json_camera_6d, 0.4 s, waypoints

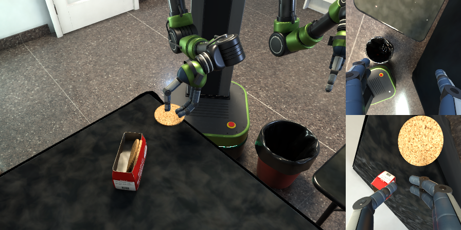R 5 -18 884, -46 85 28, 82 28 49, 24, tips 0 -21 145, 12 20 146, -12 20 147. L 516 -126 957, 4 79 62, -51 55 -67, 126, tips 0 75 145, 12 -74 147, -12 -74 147. Camera 704, 0 -70 -72
{"right": {"position": [0.005, -0.018, 0.884], "rotation": [-0.336, -0.452, 0.826, 0.825, 0.283, 0.490], "gripper": 0.024, "thumb": [0.000, -0.021, 0.145], "index": [0.012, 0.020, 0.146], "middle": [-0.012, 0.020, 0.147]}, "left": {"position": [0.516, -0.126, 0.957], "rotation": [0.862, 0.284, -0.420, -0.505, 0.550, -0.665], "gripper": 0.126, "thumb": [0.000, 0.075, 0.145], "index": [0.012, -0.074, 0.147], "middle": [-0.012, -0.074, 0.147]}}

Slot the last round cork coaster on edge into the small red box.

{"right": {"position": [0.056, -0.039, 0.999], "rotation": [-0.538, -0.601, 0.591, 0.463, 0.375, 0.803], "gripper": 0.024, "thumb": [0.000, -0.021, 0.145], "index": [0.012, 0.020, 0.146], "middle": [-0.012, 0.020, 0.147]}, "left": {"position": [0.516, -0.126, 0.957], "rotation": [0.862, 0.284, -0.420, -0.505, 0.550, -0.665], "gripper": 0.126, "thumb": [0.000, 0.075, 0.145], "index": [0.012, -0.074, 0.147], "middle": [-0.012, -0.074, 0.147]}}
